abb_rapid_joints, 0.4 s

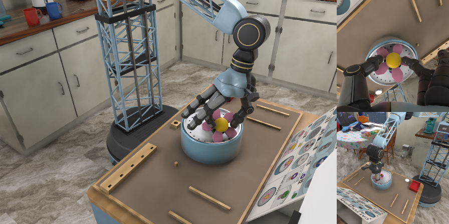R joints 48 88 59 64 95 -70 -43, 812 -363 144, -9 -20 -98, -51 -83 22, 49, tips 0 -38 175, 30 117 163, 0 34 177, -30 117 163. Torso joints 783. Camera 1179 -950 666, -59 57 -58, 71 70 -4
MoveAbsJ [48.2,88.5,58.6,64.1,95.3,-70.5,-42.8], vmax, fine, tool0;
g_MoveTo 49.1;
Set_thumb [0.0,-38.0,175.3];
Set_index [30.3,116.8,163.1];
Set_middle [0.0,34.4,177.1];
Set_ring [-30.3,116.9,163.2];
Set_torso [783.2];

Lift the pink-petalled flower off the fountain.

g_MoveTo 29.1;
Set_thumb [0.0,-32.7,175.4];
Set_index [30.3,106.5,170.4];
Set_middle [0.0,28.6,176.9];
Set_ring [-30.3,107.1,169.3];
